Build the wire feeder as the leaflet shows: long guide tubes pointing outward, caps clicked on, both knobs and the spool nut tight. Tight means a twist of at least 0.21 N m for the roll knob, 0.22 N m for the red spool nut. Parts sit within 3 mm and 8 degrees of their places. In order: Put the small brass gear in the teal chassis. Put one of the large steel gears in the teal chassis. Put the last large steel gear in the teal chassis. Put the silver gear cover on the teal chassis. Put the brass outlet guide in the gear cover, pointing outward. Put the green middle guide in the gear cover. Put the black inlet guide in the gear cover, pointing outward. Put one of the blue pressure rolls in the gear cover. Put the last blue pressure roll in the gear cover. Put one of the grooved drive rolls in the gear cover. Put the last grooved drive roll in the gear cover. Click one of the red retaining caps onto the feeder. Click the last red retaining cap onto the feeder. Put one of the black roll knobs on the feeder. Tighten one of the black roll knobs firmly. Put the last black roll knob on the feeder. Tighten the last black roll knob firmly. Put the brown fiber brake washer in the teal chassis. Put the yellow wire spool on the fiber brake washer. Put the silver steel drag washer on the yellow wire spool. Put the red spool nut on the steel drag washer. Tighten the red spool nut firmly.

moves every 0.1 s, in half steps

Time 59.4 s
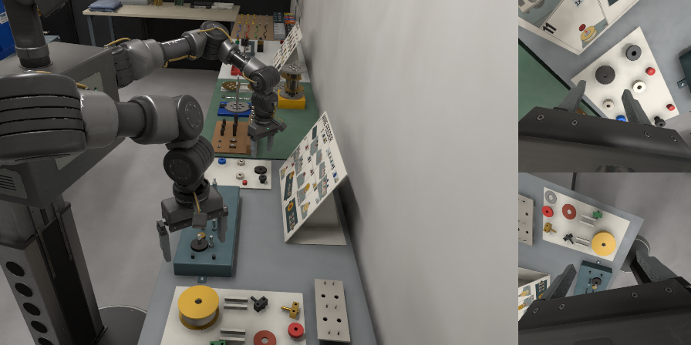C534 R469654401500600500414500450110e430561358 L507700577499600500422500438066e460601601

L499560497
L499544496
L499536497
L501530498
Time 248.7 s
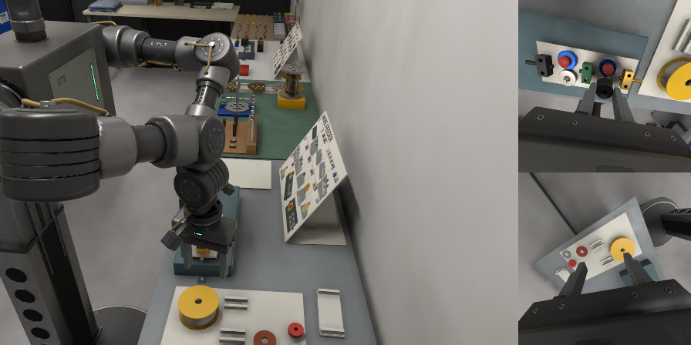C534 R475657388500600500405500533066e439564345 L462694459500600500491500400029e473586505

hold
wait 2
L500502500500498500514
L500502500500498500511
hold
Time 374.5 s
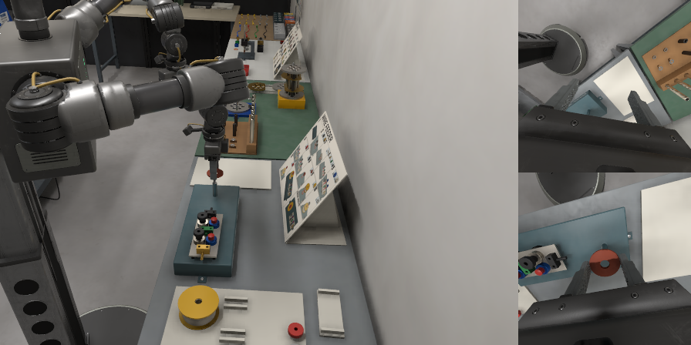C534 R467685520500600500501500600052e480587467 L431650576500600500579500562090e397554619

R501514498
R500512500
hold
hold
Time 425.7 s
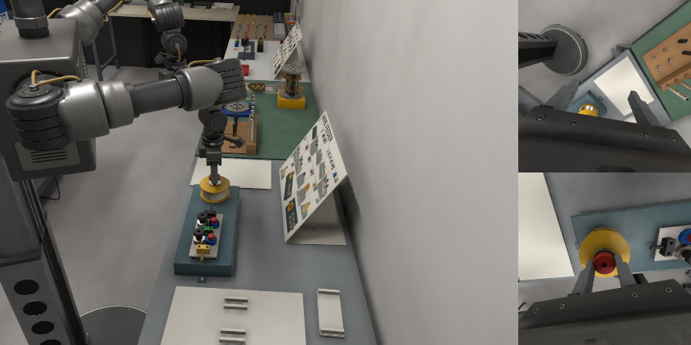C534 R467690520500600500511500401037e479588469 L431650576500600500579500562090e397553619

hold
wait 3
R500504500500514500500
R500504500500532500500
R500504500500550500500
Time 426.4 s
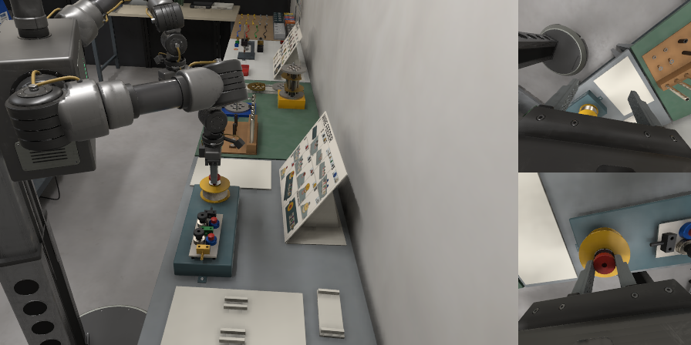C534 R468690520500600500500500400037e479589469 L431650576500600500579500562090e397553619

R500502500500562500500
R500502500500568500500
R500502500500570500500
R500502500500572500500
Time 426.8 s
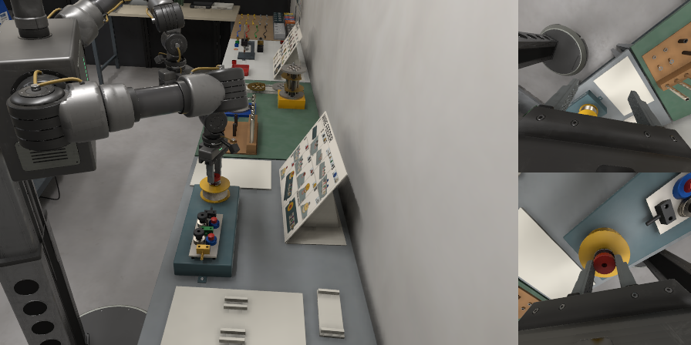C534 R468690520500600500454500411037e480593468 L431650576500600500579500562090e397553619

R500502500500570500500
R500502500500570500500
R500502500500570500500
R500502500501570498500e501506498
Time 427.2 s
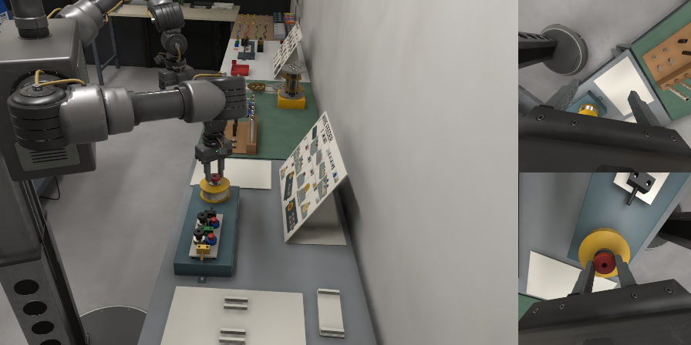C534 R468690520500600499416500445037e480597467 L431650576500600500579500562090e397553619

R500502500501570498500e499496502
R500502500500570500500
R500502500500572500500e500500500
R500502500501570498500e499496502
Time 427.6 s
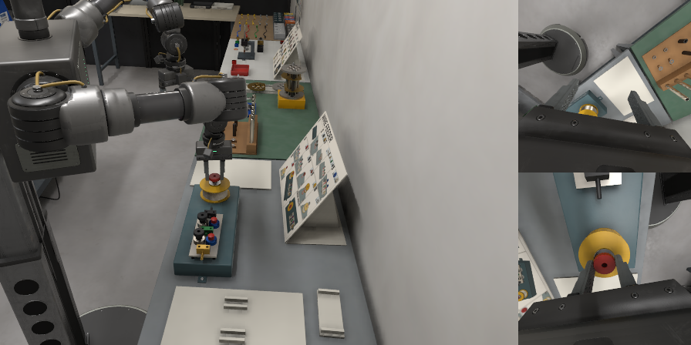C534 R468690520500600500400500494037e481597466 L431650576500600500579500562090e397553619

R500502500501570498500
R500502500500570500500e500502500
R500502500500570500500e497494501
R500502500501570498500
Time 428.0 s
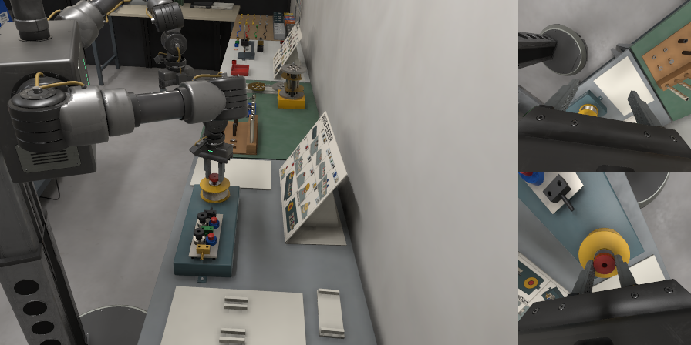C534 R468690520500600500410500544037e481596466 L431650576500600500579500562090e397553619

R500502500500568500500e500502500
R500502500500570500500e500496500
R500502500500568500500
R500502500500568500500e500502500
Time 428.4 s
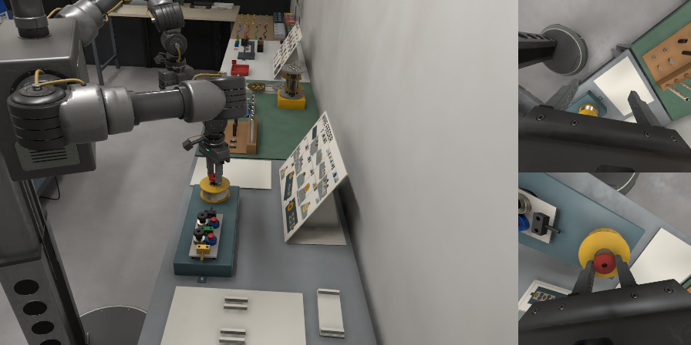C534 R468690520500600500443500582037e481597466 L431650576500600500579500562090e398553619

R500502500500570500500e499496502
R500502500500570500500
R500502500500568500500e500502500
R500502500500570500500e499496502
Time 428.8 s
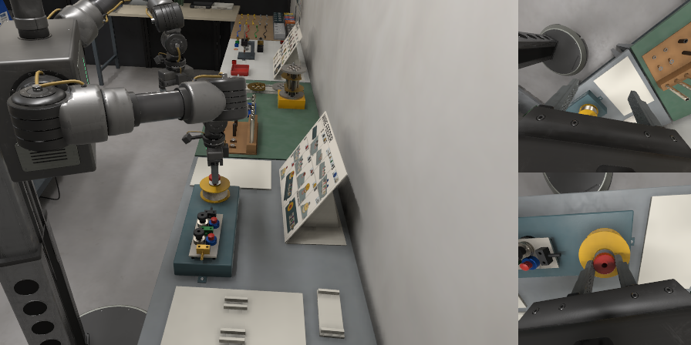C534 R468690520500600500491500600037e481597466 L431650576500600500579500562090e397553619

R500502500501570498500
R500502500500568500500e500502500
R500502500500570500500e499496502
R500502500500568500500
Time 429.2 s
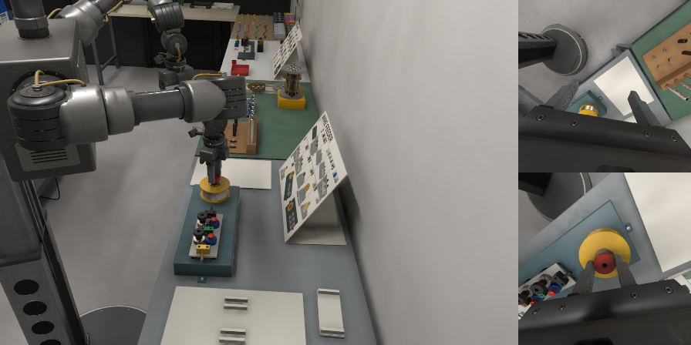C534 R467690520500600500541500591037e481596467 L431650576500600500579500562090e397553619

R500502500500570500500
R500502500500570500500e499498502
R500502500500568500500
R500502500500568500500e500502500
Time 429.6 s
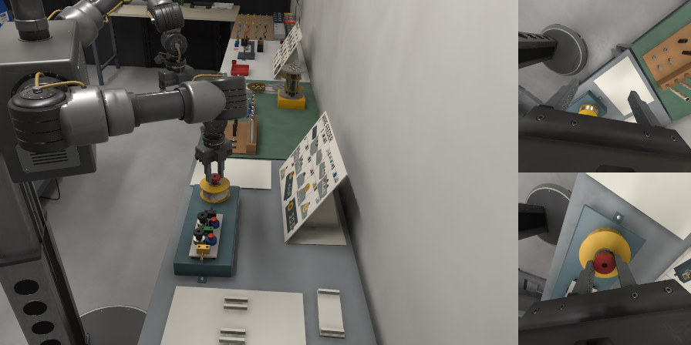C534 R467690520500600500581500559037e481597466 L431650576500600500579500562090e397554619

R500502500500570500500e499496502
R500502500501570498500
R500502500501568498500e500506500
R500502500500570500500e499496502
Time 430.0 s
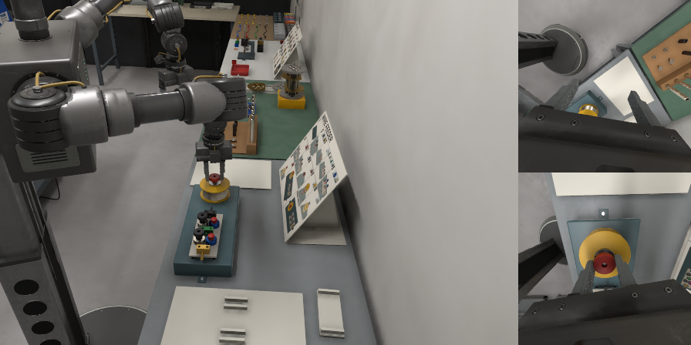C534 R467690520500600500599500511037e481597466 L431650576500600500579500562090e397554619

R500502500500568500500
R500500500500570500500e501506498
R500500500500570500500e499496502
R500500500500570500500
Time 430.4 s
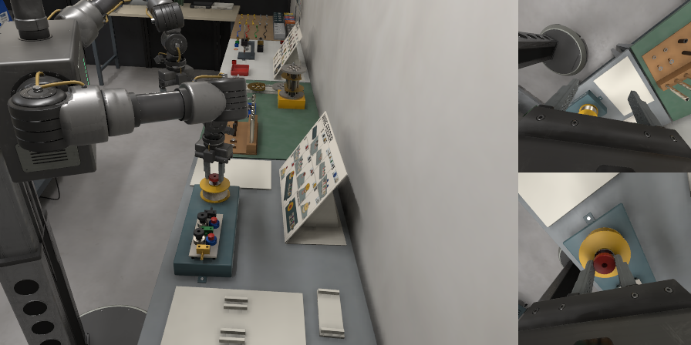C534 R467690520500600499592500461037e481597466 L432650576500600500579500562090e397553619

R500500500501566498500e501508498
R500500500501554498500
R500500500500540500500
R500500500500522500500
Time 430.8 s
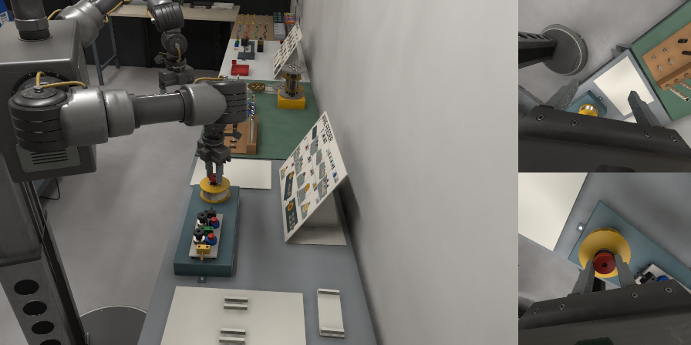C534 R467690520500600500569500428037e481599466 L431650576500600500579500562090e397553619

hold
hold
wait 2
R500500500500500500514
R500500500500500500512
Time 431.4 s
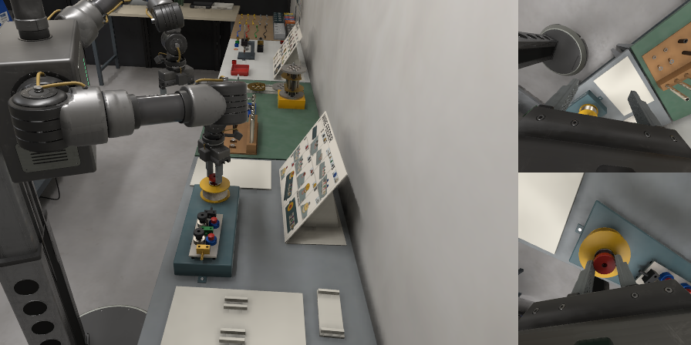C534 R467690520500600500567500426039e481599466 L431650576500600500579500562090e397553619

hold
hold
R500500500500496500500
R500498500500488500500
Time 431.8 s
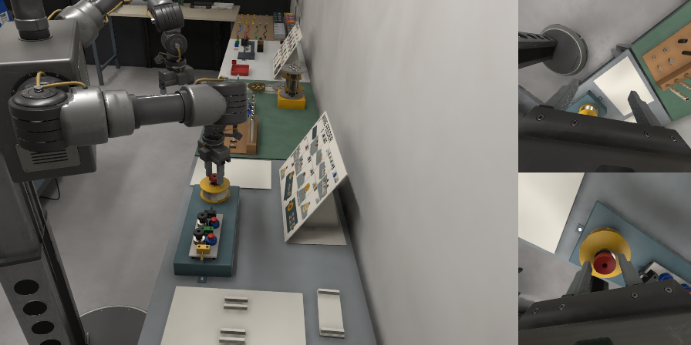C534 R467690520500600500569500427049e481599466 L431650576500600500579500562090e397553619

R500498500500476500500
R500498500500462500500
R500500500500442500500e498482506
R500500500500420500500
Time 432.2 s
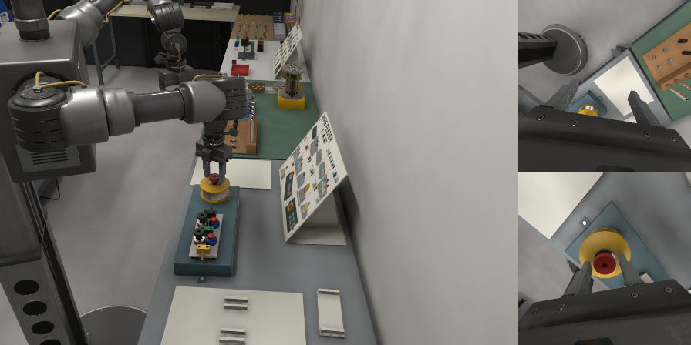C534 R468690520500600500589500455049e481597466 L431651576500600500579500562090e397553619

R500500500500406500500
R500500500500400500500e495472509 Le502500501
R500498500500400500500
R500498500500398500500
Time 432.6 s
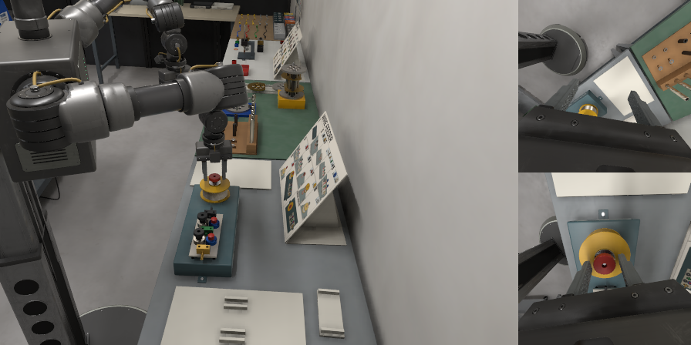C534 R467690520500600500596500527049e480591468 L431650576500600500579500562090e397553619

R500500500500400500500
R498500499500402500500e492468512
R501498498500400500500
R501498498500398500500
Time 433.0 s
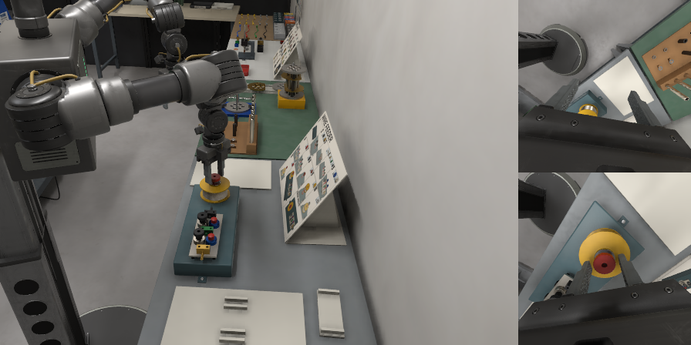C534 R467690520500600500561500579049e478585471 L432650576500600500579500562090e397553619

R500500500500398500500e497492503
R498500499500400500500e501508498
R500500500500400500500
R500498500500400500500e500500500
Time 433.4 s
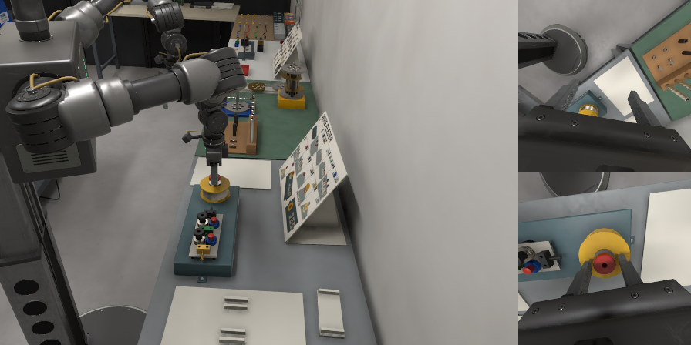C534 R468690520500600500481500598049e477584471 L432650576500600500579500562090e397554619

R500498500500400500500
R500502500500400500500e503504497
R500500500500398500500
R500500500500398500500e500502500
